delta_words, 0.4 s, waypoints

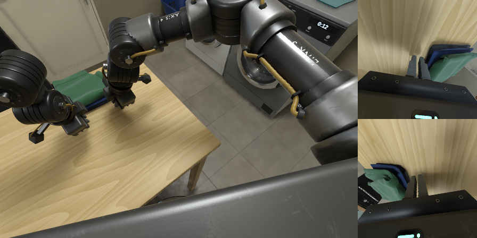R -224 503 385, -39 91 17, 58 38 -72, 6. L -319 501 310, -9 91 41, -58 -38 72, 7. Base. Head -12 58. Camera 531, 0 85 53, 100 0 0

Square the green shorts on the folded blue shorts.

R right 33 up 39 near 11 tipnear 5 tipright 5 open 58 L right 5 up 38 near 35 tipnear 7 tipright 4 open 58 B500500500
